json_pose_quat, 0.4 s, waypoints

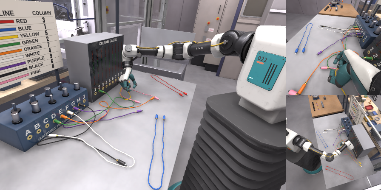R 336 -507 70, -37 35 -86, 82 56 -12, 11, tips 18 29 107, 18 65 108, 7 43 74, -10 40 66, -21 39 60. Base. Camera 630 297 515, -36 -80 -48, -93 37 8
{"arm": {"position": [0.336, -0.507, 0.070], "rotation": [0.258, -0.464, -0.845, -0.068], "gripper": 0.011, "thumb": [0.018, 0.029, 0.107], "index": [0.018, 0.065, 0.108], "middle": [0.007, 0.043, 0.074], "ring": [-0.010, 0.040, 0.066], "little": [-0.021, 0.039, 0.060]}, "base": [0.000, 0.000, 0.000]}

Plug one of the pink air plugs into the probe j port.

{"arm": {"position": [0.340, -0.510, 0.042], "rotation": [0.231, -0.434, -0.863, -0.119], "middle": [0.007, 0.044, 0.074], "little": [-0.021, 0.039, 0.059]}}
